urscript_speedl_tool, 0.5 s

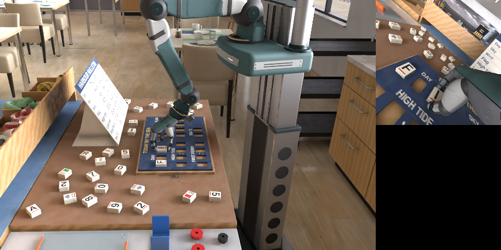R -94 707 1239, 0 99 -11, -99 -1 -14, 21, tips 14 21 124, 15 71 126, 7 44 67. Base. Camera 1540, 1 44 90, 100 -2 0

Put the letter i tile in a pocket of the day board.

speedl(in_tool([0.004, 0.006, -0.038, -0.01, -0.02, -0.02]), a=5)
rq_move(163)
set_thumb([0.002, -0.020, 0.000])
set_index([0.000, 0.025, -0.002])
set_middle([0.000, 0.000, 0.010])
set_base([0.000, 0.000, 0.000])
